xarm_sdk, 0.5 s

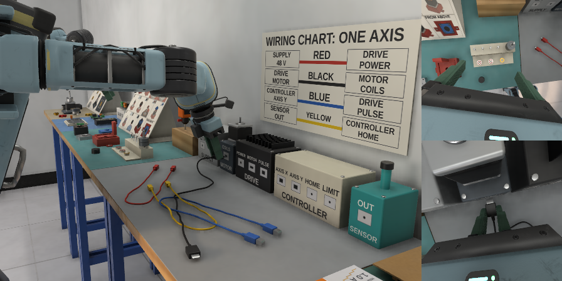R 620 -6 60, 34 0 -94, 0 -100 0, 21. L 403 384 213, 40 -13 -91, -31 -95 0, 110. Base. Camera 78 -989 350, 46 86 -22, 88 -47 0
right.set_servo_cartesian([619.9, -5.7, 59.7, -180.0, -19.6, 0.0])
right.set_gripper_position(163)
left.set_servo_cartesian([403.0, 384.2, 212.9, -179.8, -24.9, -18.0])
left.set_gripper_position(850)
base.move(0.0, 0.0, 0.0)

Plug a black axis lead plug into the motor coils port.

right.set_servo_cartesian([630.9, -5.6, 59.2, -180.0, -19.7, 0.1])
right.set_gripper_position(0)
